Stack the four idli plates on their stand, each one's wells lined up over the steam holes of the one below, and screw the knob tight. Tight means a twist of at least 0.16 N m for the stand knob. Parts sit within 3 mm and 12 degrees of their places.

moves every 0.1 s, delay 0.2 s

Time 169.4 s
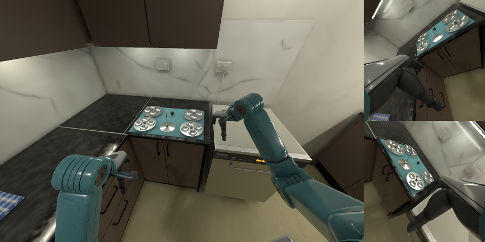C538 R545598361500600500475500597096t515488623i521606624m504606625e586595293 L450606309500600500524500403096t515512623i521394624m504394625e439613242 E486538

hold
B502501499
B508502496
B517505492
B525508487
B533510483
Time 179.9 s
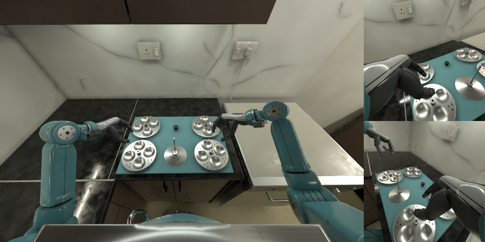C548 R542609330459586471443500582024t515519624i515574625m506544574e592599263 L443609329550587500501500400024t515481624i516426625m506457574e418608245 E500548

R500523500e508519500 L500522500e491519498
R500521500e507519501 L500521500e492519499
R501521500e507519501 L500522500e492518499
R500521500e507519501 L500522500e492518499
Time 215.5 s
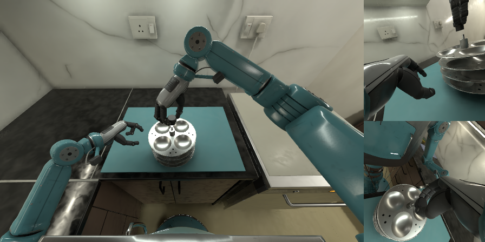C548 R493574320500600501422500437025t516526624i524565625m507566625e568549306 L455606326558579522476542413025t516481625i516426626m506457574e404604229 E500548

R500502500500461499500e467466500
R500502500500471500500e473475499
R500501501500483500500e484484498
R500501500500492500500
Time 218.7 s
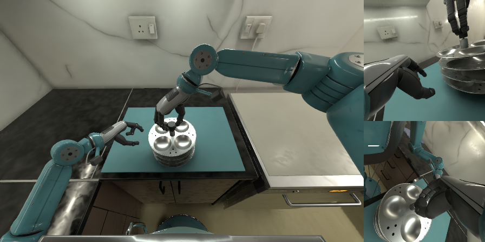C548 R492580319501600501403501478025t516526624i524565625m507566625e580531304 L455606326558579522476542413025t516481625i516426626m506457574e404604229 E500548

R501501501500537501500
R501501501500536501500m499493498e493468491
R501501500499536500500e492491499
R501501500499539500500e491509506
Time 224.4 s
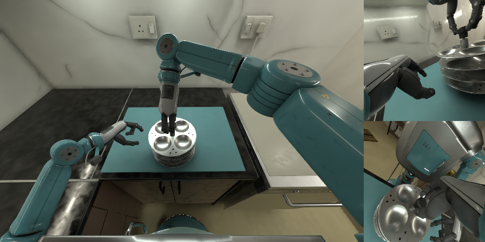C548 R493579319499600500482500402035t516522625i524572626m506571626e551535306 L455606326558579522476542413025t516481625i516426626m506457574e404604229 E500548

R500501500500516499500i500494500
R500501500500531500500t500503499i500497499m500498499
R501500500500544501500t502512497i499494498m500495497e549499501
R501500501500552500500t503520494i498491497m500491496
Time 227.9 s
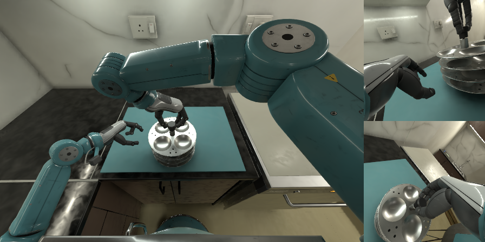C548 R492579319500600500596500526027t515525624i524567626m506568625e537521300 L455605325558579522476542413025t516481625i516426626m506457574e404604229 E500548

R500501500499455500500t499497500i500504500m500504500e527496507
R500500500500450500500m500502500
R500500499500449500500e538490504
R500499499500449500500
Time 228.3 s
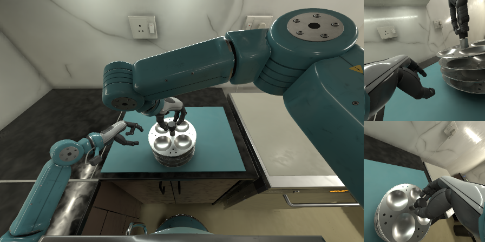C548 R492579319500600500568500573033t515523624i524570625m506571625e544518301 L455606325558579522476542413025t516481625i516426626m506457574e404604229 E500548

R500500499499449500500t501500500m501501500
R501501500499449500500
R501500500499449501500
R501500500500449501500
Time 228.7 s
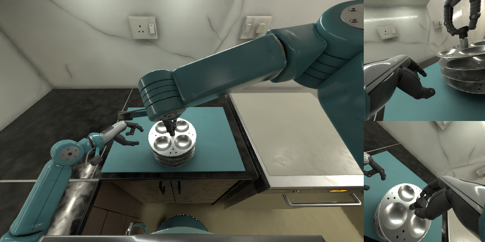C548 R492580319501600500499500600035t515522624i524571625m506572625e561516303 L455606326558579522476542413025t516481625i516426626m506457574e404604229 E500548

R501500500500449501500e540506493
R500500500499452500500
R500499501499456500500e521500494
R500500501499459501500
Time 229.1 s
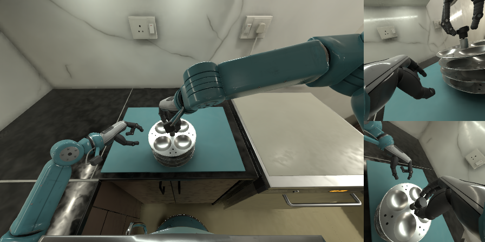C548 R493580319501600501431500572035t515522624i524571625m507572625e580519302 L455606326558579522476542413025t516481625i516426626m506457574e404604229 E500548

R500500502499460501500
R500501502499460501500
R500500502500458500500
R501500500500454500500
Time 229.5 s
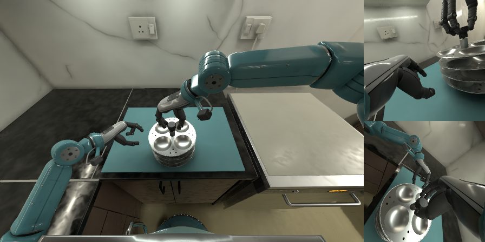C548 R493580319500600500402500520035t515522624i524571625m507572625e586523301 L455607326558579522476542413025t516481625i516426626m506457574e404604229 E500548

R500500500500450500500
R500501500500449500500
R499501500500448500500
R500500500501448500500
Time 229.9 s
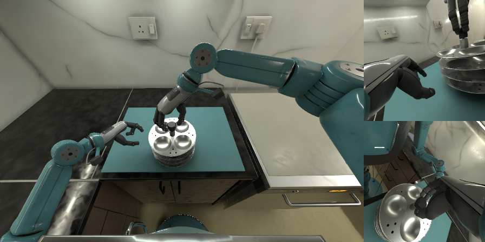C548 R493580319500600500411500454035t515522624i524571625m507572625e579535304 L455607326558579522476542413025t516481625i516426626m506457574e404604229 E500548

R500500500501451500500e449496502
R500500500501457499500
R500500501501470498500e466491497
R500500501
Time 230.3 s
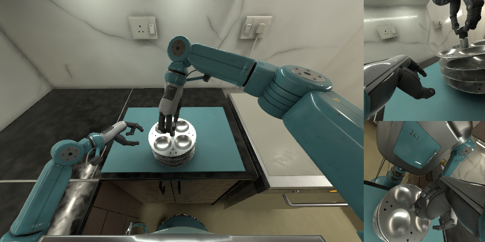C548 R493580319498600499464499407035t515522624i524571625m507572625e560538306 L455606326558579522476542413025t516481625i516426626m506457574e404604229 E500548

R501500501501497499500
hold
R500500500t500501500
Rt500505500i500495500m500495500
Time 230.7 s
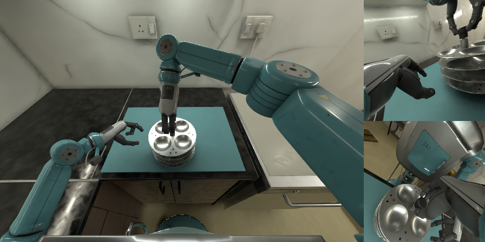C548 R493579319499600499483499401035t515522624i524571625m507572625e551536306 L455606326558579522476542413025t516481625i516426626m506457574e404604229 E500548

Re500495500
R500500500500510500500t500505500i500495500m500495500
R500500500500525500500t500506499m500498499
R500500500500540500500t501518495i498493498m499492497e542499502
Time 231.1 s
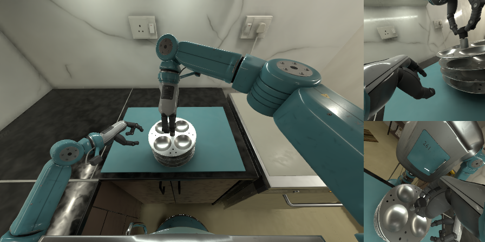C548 R493579319500600500481500402028t515525625i524567625m507568625e551535306 L455606326558579522476542413025t516481625i516426626m506457574e404604229 E500548

R501500500500550500500t503528490i498487496m499487495
R500500500500555500500t503525491i498488496m499488495e555492495
R500500500500556501500t503524492i498487496m500487495
R500499500500554501500t503523493m500488496e542476488
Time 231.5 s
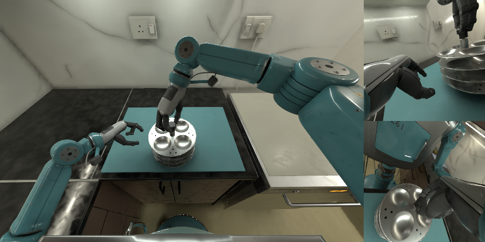C548 R493580319501600500428501431024t515528624i524566625m506567625e567534306 L455606326558579522476542413025t516481625i516426626m506457574e404604229 E500548

R500499500500549501500t503522493i498489497m500489496
R499500500500545501500t502520494i498490497m500490497
R499500500500541501500t502518495i498491498m500491497
R499499500500538500500t502516496
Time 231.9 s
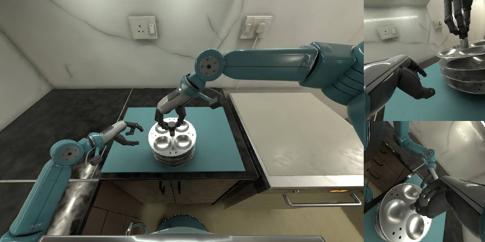C548 R493580319500600500400500499024t515528624i524566625m506567625e584525302 L455606326558579522476542413025t516481625i516426626m506457574e404604229 E500548

R500500500500537500500t502515496i499492498m500492498e490472493
R500501500500540500500t502514496i499493498m500493498e490494501
R500500501500544500500t502513496m500494498e485510508
R500500501500548500500t502512497i499494498
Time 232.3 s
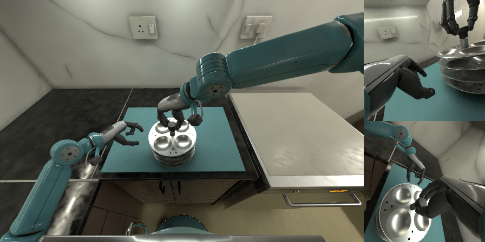C548 R493580319501600500415500552025t515527624i524566625m506567625e583511298 L455606326558579522476542413025t516481625i516426626m506457574e404604229 E500548

R499500501500553500500t502513497
R499500501500556500500t501515496i498492498m499492497e452489503
R500500501500557500500t501517495
R500500501501557500500t502518495i498492498
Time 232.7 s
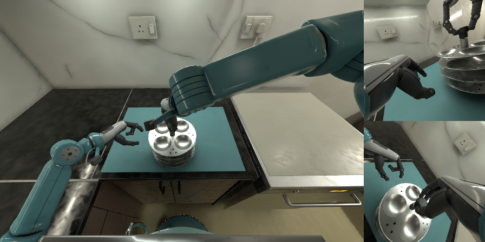C548 R492580319500600500471500596025t516527624i524566625m507567625e573512301 L455606326558579522476542413025t516481625i516426626m506457574e404604229 E500548

R500500501501557500500e454520504
R500499501500556500500e460531506
R501500501500556500500
R501500500500552499500
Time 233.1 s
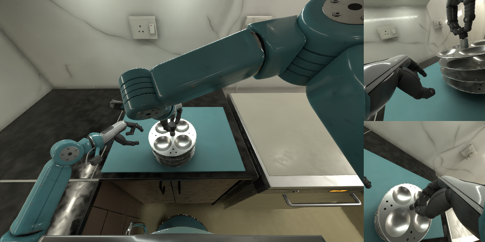C548 R492580319500600500551500586025t515527624i524566625m506567625e552514302 L455606326558579522476542413025t516481625i516426626m506457574e404604229 E500548

R500500500500545499500e473504493
R500500500500532500500
R500499500500515500500
hold
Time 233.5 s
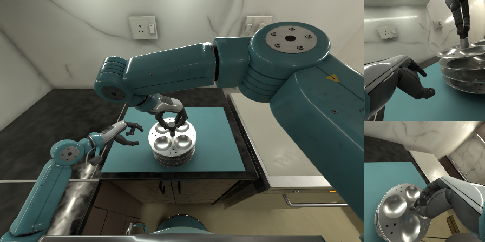C548 R492580319500600500595500531024t515527624i524566625m506567625e538521301 L455606326558579522476542413025t516481625i516426626m506457574e404604229 E500548

hold
Rt501513496i499494498m500495498
R501500500500497500500t500504499i500498499m500498499
R501500500500488500500t500499500i500501500m500501500e506491500
R500499500500476500500t500499500i500501500
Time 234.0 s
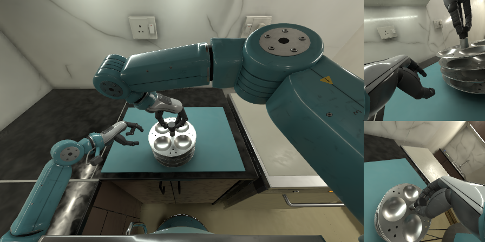C548 R492580319500600500597500524025t515527624i524566625m506567625e536522300 L455606326558579522476542413025t516481625i516426626m506457574e404604229 E500548

R500500500500463500500t500499500i500502500m500502500
R500500500500454500500t499498500i500502500m500503500e529499508
R500500500500450501500t499497500i500503500m500503500
R500500500500449501500e539491504
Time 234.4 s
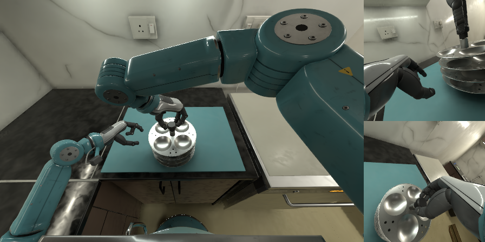C548 R492579319501600500584500555029t516525624i524568625m506568625e541517301 L455606326558579522476542413025t516481625i516426626m506457574e404604229 E500548

R500499499500448500500i500502500
R500500498500448500500
R501501499500449500500m501500500
R501500501499449500500
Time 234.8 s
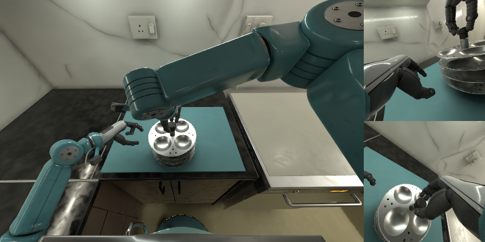C548 R492579319500600500524500597034t515522624i524571625m506571625e557515303 L455606326558579522476542413025t516481625i516426626m506457574e404604229 E500548

R501500500499449500500
R501500500499450501500m500501500e541507493
R501501500499453501500
R500500501500457501500e519502495
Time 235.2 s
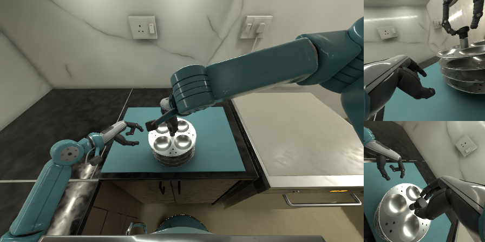C548 R492579319501600500450500587035t515522624i524571625m506571625e577519302 L455606326558579522476542413025t516481625i516426626m506457574e404604229 E500548

R500500501499459501500
R500499502499460500500
R500500502500460500500
R500501501500457500500
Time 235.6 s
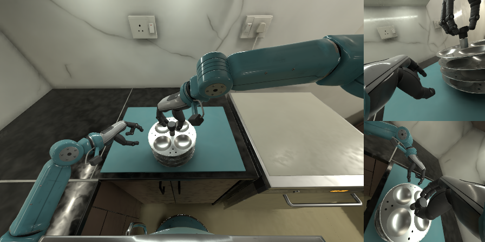C548 R493579318500600500408500538035t515522624i524571625m506572625e586520300 L455606325558579522476542413025t516481625i516426626m506457574e404604229 E500548

R500501500500453500500
R500501500500450500500
R500500500500448500500
R500500500500448500500e451507507
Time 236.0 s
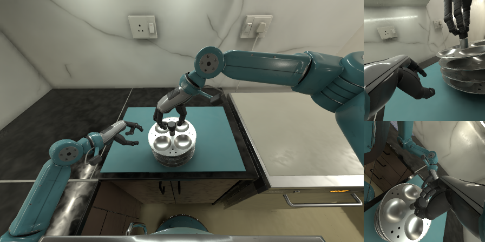C548 R493579319500600500403500476035t515522624i524571625m506572625e582532303 L455605325558579522476542413025t516481625i516426626m506457574e404604229 E500548

R499500500500448500500
R499500500501453499500
R500501500501459499500e456493498
R501500501501474499500
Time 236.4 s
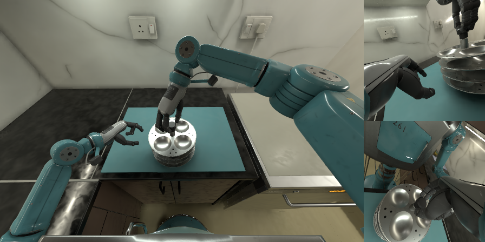C548 R493580319499600499446499416035t515522624i524571625m506572625e563538306 L455606326557579522476542413025t516481625i516426626m506457574e404604229 E500548

R500500501501489499500
hold
hold
Rt500502500i500499500m500499500e500495500
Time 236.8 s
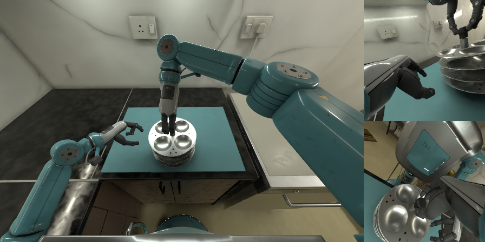C548 R493579319499600499483499401035t515522624i524571625m506572625e551536306 L455606326558579522476542413025t516481625i516426626m506457574e404604229 E500548

R500500500500503499500t500505500i500496500m500495500
R501500500500516500500
R501501500500531500500t500505500i500496500m500495500e535499503
R501500500500544500500t501503500i500499500m500499500
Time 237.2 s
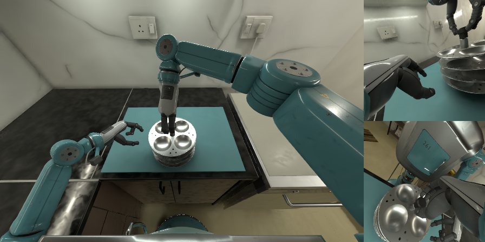C548 R493579319500600500482499402032t515524624i524570625m506571625e551535306 L455606326558579522476542413025t516481625i516426626m506457574e404604229 E500548

R500500500500553500500t502514496i499494498m500494497
R500500500500557500500t503525491i498489496m499489495e555490493
R500500500500556501500t503527490i498488496m499488495
R500499499500552501500i498487497m499487496e536473488
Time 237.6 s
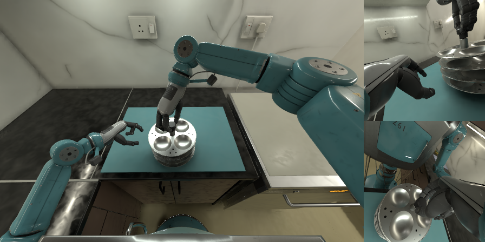C548 R493579319501600500430501429026t515526624i524567625m506568625e569534306 L455606326558579522476542413025t516481625i516426626m506457574e404604229 E500548

R499499500500548501500t503526490i498486496m500487495
R499499500500544501500t503526491
R499499500500540501500t502524492i499488497m500488496
R499499500500537501500t502522493i499489497m500489496
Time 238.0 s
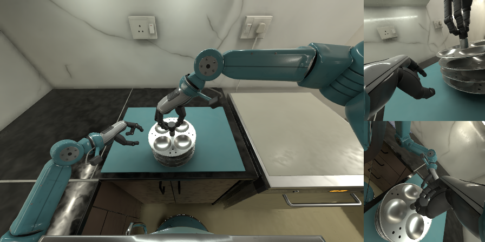C548 R493580319501600500400501497024t515528624i523567625m506567625e584524302 L455606326558579522476542413025t516481625i516426626m506457574e404604229 E500548

R500500500499538500500t501519494i499491498m500491497e491481496
R500500500500541500500t501517495i498492498m500492497e489502504
R499500500500545500500t501516495e482507508
R499500501500550501500t501515496i499492498m500492497
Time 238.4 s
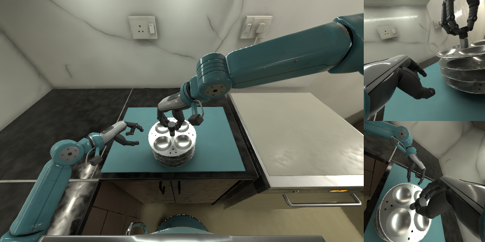C548 R493580319500600500414500551024t515528624i524567625m506567625e583511298 L455606326558579522476542413025t516481625i516426626m506457574e404604229 E500548

R499500501500555500500
R499500501500557500500t501518495m500492497e449492503
R500500501500557500500
R500500501500557499500
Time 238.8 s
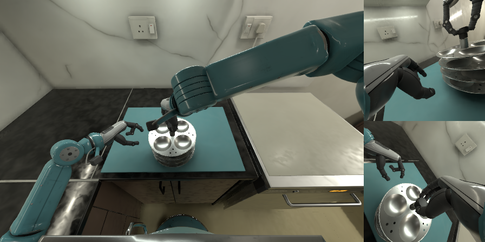C548 R492580319500600500469500595025t514527624i524566625m506567625e571511301 L455606326558579522476542413025t516481625i516426626m506457574e404604229 E500548

R500500501500557499500e456526505
R500500501500557499500
R501500501500556500500t504518495
R501500500500550499500
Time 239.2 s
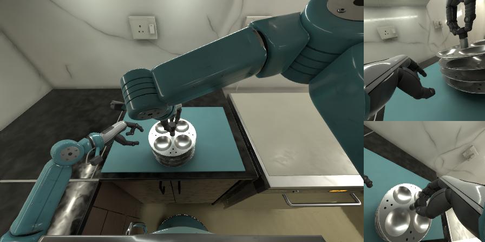C548 R492580320500600500549500587025t513527624i524566625m507567625e551515302 L455606326558579522476542413025t516481625i516426626m506457574e404604229 E500548

R501500500499541499500e477504494
R500500500499525500500
R500500500500510500500
hold
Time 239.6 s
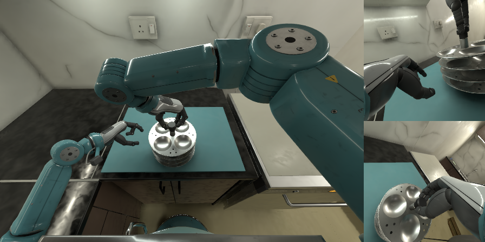C548 R492580319500600500594500533025t514527624i524566625m507567625e538521301 L455606326558579522476542413025t516481625i516426626m506457574e404604229 E500548

hold
Rt503514496i499494498m499494498
R501500501500498500500t501505499i499498499m500498499
R500500500500488500500t500499500i500501500m500501500
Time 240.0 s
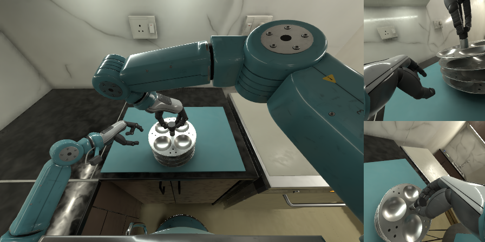C548 R492579319501600500597499524025t514527624i524566625m507567625e536521300 L455606326558579522476542413025t516481625i516426626m506457574e404604229 E500548

R500500500500476500500t500499500i500501500
R500500500499463500500t500499500i500502500m500502500
R500500500499453500500t499498500i500502500m500503500e529496507 Le500499500
R500500500500449500500t499497500i500503500m500503500
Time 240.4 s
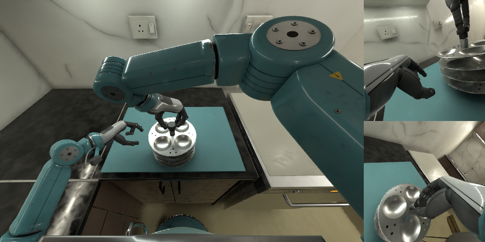C548 R492579319500600501591499541028t515525624i524567625m506568625e539519300 L455606326558579522476542413025t516481625i516426626m506457574e404604229 E500548

R501500499500449501500m500501500e539488503
R500500499500449500500
R500500499500449500500t500499500i500501500m500501500e548502503
R500501500499449500500t501500500
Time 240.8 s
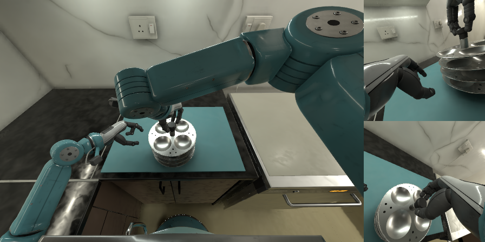C548 R492580319500600500541500591034t514522624i524570625m506571625e553516303 L455606326558579522476542413025t516481625i516426626m506457574e404604229 E500548

R501500500499449500500
R501499500500449500500e546509495
R501500500499449501500e540502492
R501501500499453501500i500501500
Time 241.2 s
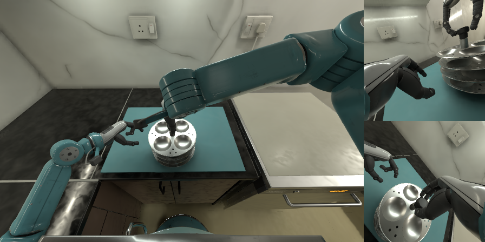C548 R492580319501600500467500595035t515522624i524571625m506572625e572518303 L455606326558579522476542413025t516481625i516426626m506457574e404604229 E500548

R500500501499457501500e520503495
R500500501499459501500
R500499502500460501500
R500500502500460500500
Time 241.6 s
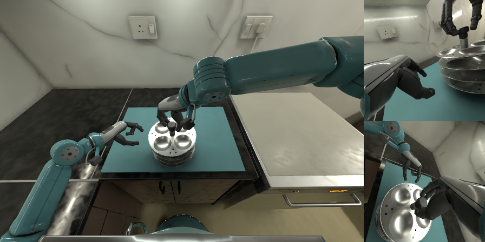C548 R493580318501600500414500551035t515522624i524572625m506572625e585520300 L455606326558579522476542413025t516481625i516426626m506457574e404604229 E500548

R500500501500457500500
R500501500500453500500
R500501500500450500500
R500500500500449500500
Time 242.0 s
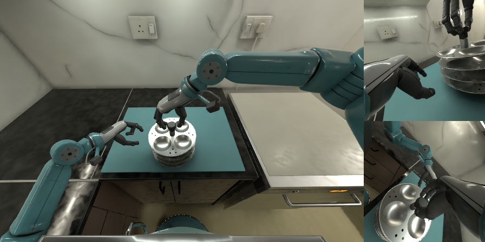C548 R493580319500600500400500494035t515522624i524572625m506572625e585530302 L455606326558579522476542413025t516481625i516426626m506457574e404604229 E500548

R500500500500448500500
R500500501501448499500e445500505
R499500501501452499500
R500500500501459499500e455492498
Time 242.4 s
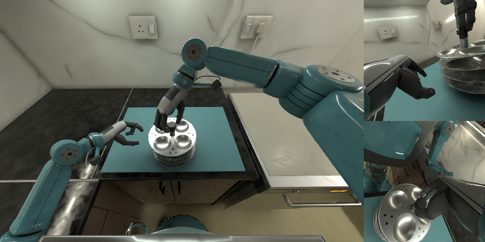C548 R493580319499600499431499428035t515522624i524572625m506572625e569538306 L455606326558579522476542413025t516481625i516426626m506457574e404604229 E500548

R500500500501474499500
R500500500501489499500
hold
hold
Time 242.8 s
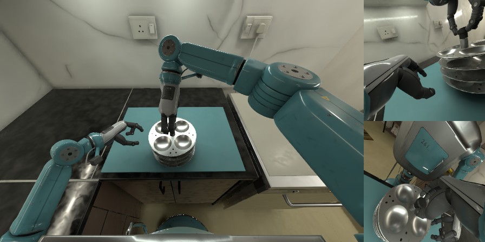C548 R493580319499600499481499402035t515522624i524572625m506572625e552536306 L455606326558579522476542413025t516481625i516426626m506457574e404604229 E500548

Rt500502500m500499500
R500500501501503499500t500505500i500496500m500496500
R501500501500516499500e516498502
R501500500500531500500t500504500i500496500m500496500
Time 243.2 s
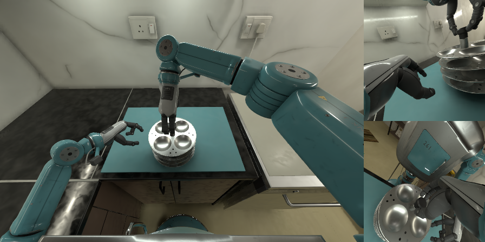C548 R493580319500600500483500402034t515523624i524572625m506571625e551536306 L455606326558579522476542413025t516481625i516426626m506457574e404604229 E500548

R501500499500544500500t500499500i500496500m500499500
R501500500500553500500t501501500i499501500e557498497
R500500500500557501500t502513497i499496499m500495498
R500500500500556501500t503525492i498490497m499489496e549484490
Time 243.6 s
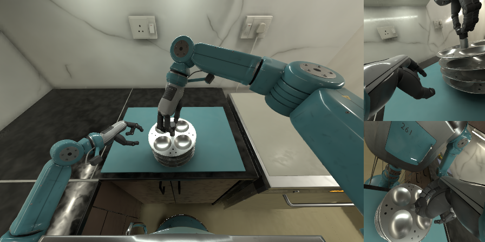C548 R493580319501600500438501422028t515525624i524567625m506569625e563536306 L455606326558579522476542413025t516481625i516426626m506457574e404604229 E500548

R500499500500552501500t503530488i498485496m499485494
R499499500500548501500t503528489i498486496e524464488
R499499500500544501500t502527490i498486496
R499499500500540501500t502526490i498487496m500486495
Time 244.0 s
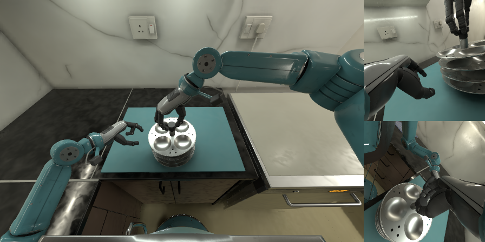C548 R493580319501600500401501489024t516529624i524567625m506568625e582530303 L455606326558579522476542413025t516481625i516426626m506457574e404604229 E500548

R499499500500537501500t501524492i498488497m500487496
R499500500500538501500t501521493i498490497m500489496e492483497
R499500501500541500500t501519494i499491498m500490497e491505505
R499499501500545500500t501517495i499492498m500491497e483510509
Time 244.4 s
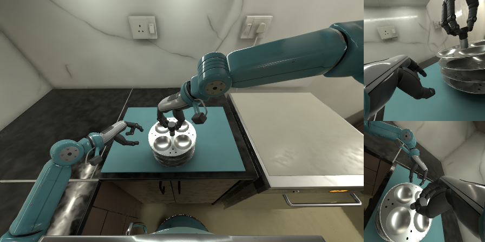C548 R493580319501600500411500545024t516529624i524567625m506568625e584514299 L455606326558579522476542413025t516481625i516426626m506457574e404604229 E500548

R500499501500550501500t501516495
R499500502500554500500t500515496i498493498m499492497
R499500501500556500500e449490503
R500499502501557500500
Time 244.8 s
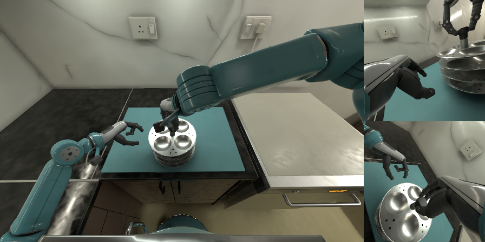C548 R492580319500600500459500591024t515528624i524567625m507568625e577516302 L455607326558579522476542413025t516481625i516426626m506457574e404604229 E500548

R501499502501557499500t501517495
R501499501500557499500i499493498m500492497e454516501
R501500501500557500500t501518494
R501500500501555500500
